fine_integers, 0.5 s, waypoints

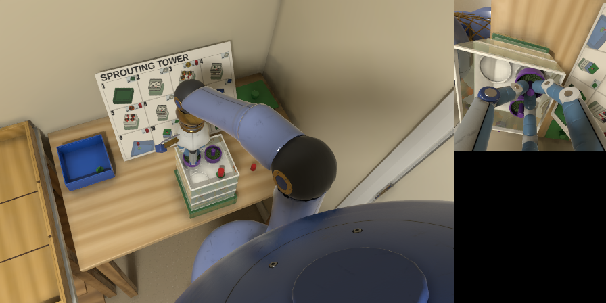R 409 70 197, 0 0 -100, 95 -30 0, 7, tips 0 -11 147, 10 6 147, -10 5 147. Base. Camera -35 242 1047, 42 -27 -86, -41 -91 9
40881,7048,19736,25347,18558,-24,685,0,-1135,14668,998,602,14669,-989,539,14650,0,0,0

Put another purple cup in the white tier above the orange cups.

40835,7134,18334,25343,18565,-25,0,0,-235,14168,-2,-198,13969,111,39,14050,4,-4,0
